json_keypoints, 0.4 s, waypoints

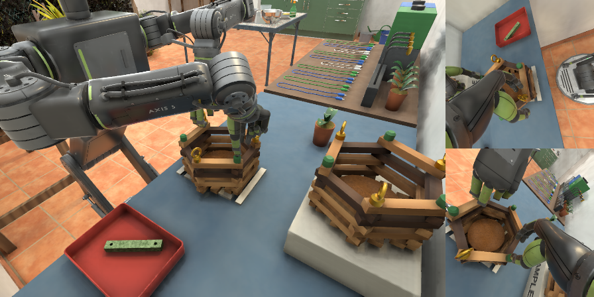R 541 3 148, 0 -1 -100, -19 98 -1, 34, tips 15 22 125, 24 71 126, 7 72 126, -10 40 66, -21 39 60. L 378 68 151, -14 31 -94, -35 87 34, 50, tips 15 -14 124, 24 -79 125, 6 -79 125, -10 -40 66, -22 -39 60. Base. Camera 758 -379 482, -45 64 -62, 83 56 -3
{"right": {"points": [540.4, 4.9, 267.8, 545.7, -23.3, 148.2, 535.7, 29.7, 147.5], "thumb": [15.1, 22.3, 124.6], "index": [23.7, 71.1, 125.6], "middle": [6.5, 71.5, 125.5], "ring": [-9.7, 39.9, 66.0], "little": [-21.2, 39.2, 59.5]}, "left": {"points": [395.1, 30.1, 264.1, 365.9, 98.1, 163.4, 390.6, 37.6, 139.4], "thumb": [14.8, -14.4, 124.2], "index": [23.8, -79.3, 125.3], "middle": [5.9, -78.9, 125.2], "ring": [-10.0, -40.3, 66.0], "little": [-21.6, -38.8, 59.6]}, "base": [0.0, 0.0, 0.000]}

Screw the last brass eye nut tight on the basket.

{"right": {"points": [541.0, 3.9, 259.9, 545.7, -22.7, 140.1, 535.8, 28.8, 139.8], "thumb": [14.9, 23.6, 123.9], "index": [23.7, 70.9, 125.6], "middle": [6.5, 71.5, 125.6], "ring": [-9.7, 39.8, 65.5], "little": [-21.2, 39.5, 59.6]}, "left": {"points": [420.8, 56.5, 263.4, 349.3, 78.5, 163.2, 411.6, 58.8, 138.7], "thumb": [14.5, -14.0, 124.5], "index": [23.8, -79.4, 125.4], "middle": [5.8, -79.2, 125.8], "ring": [-10.1, -40.3, 65.6], "little": [-21.4, -38.8, 59.6]}, "base": [0.0, 0.1, 0.000]}
